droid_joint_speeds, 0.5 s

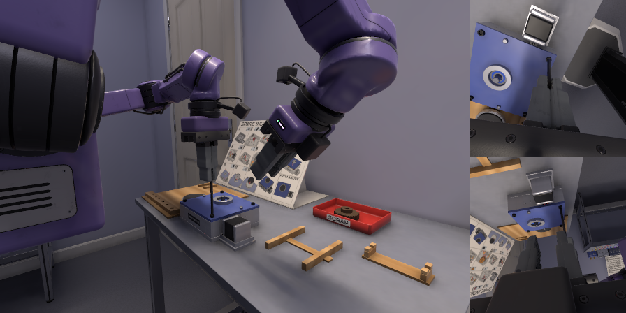R joints 170 7 -20 129 65 -77 63, 372 -215 175, 0 70 -71, -100 0 0, 24. L joints 102 9 92 106 -43 -110 -126, 340 -73 147, 0 0 -100, -98 -19 0, 4. Torso joints 672. Base. Camera 86 -498 253, 61 78 -14, 79 -61 -2

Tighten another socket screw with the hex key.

[0.00, 0.00, 0.00, 0.00, 0.00, 0.00, 0.00, 0.75, 0.05, 0.04, -0.02, 0.03, 0.03, 0.04, 0.14, 1.00, 0.000, 0.000, 0.000, 0.000]
